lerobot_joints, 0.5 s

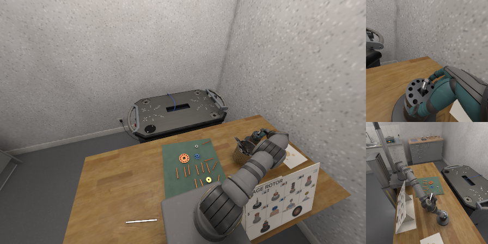R joints 69 73 0 48 57 32 -38, 392 -559 117, 44 21 -87, 44 -90 1, 43, tips 14 1 105, 13 76 105, 6 38 52. Torso joints 592. Base. Camera 17 132 817, 67 -21 -71, -30 -95 0
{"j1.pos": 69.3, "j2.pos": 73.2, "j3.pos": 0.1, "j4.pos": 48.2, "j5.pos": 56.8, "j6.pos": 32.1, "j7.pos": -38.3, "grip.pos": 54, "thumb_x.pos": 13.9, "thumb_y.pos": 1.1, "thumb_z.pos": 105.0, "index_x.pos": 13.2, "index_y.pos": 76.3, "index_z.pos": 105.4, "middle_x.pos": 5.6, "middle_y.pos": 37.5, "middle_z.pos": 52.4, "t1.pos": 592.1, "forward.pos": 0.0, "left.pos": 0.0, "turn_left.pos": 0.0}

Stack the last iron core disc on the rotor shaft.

{"j1.pos": 69.2, "j2.pos": 75.3, "j3.pos": 0.4, "j4.pos": 46.9, "j5.pos": 56.7, "j6.pos": 31.2, "j7.pos": -39.3, "grip.pos": 35, "thumb_x.pos": 15.9, "thumb_y.pos": 35.1, "thumb_z.pos": 100.9, "index_x.pos": 15.7, "index_y.pos": 41.8, "index_z.pos": 99.8, "middle_x.pos": 5.6, "middle_y.pos": 37.5, "middle_z.pos": 52.3, "t1.pos": 592.2, "forward.pos": 0.0, "left.pos": 0.0, "turn_left.pos": 0.0}
